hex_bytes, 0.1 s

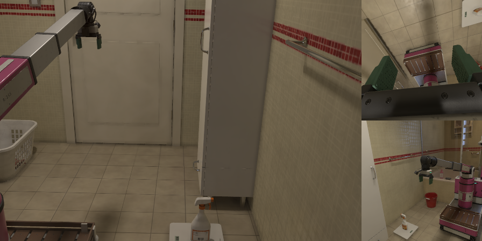R -466 288 1838, 3 100 3, 99 -3 -10, 94. Camera 1302, 1 35 94, 100 -3 0

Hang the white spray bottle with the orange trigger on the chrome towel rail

7A68B28DA7E281A886000
